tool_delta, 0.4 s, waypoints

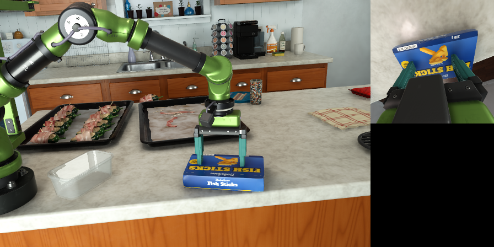R 69 347 739, 0 100 0, 97 0 -23, 94. Camera 1335, -2 32 95, 100 6 0

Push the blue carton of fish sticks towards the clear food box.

R469460506500500520501
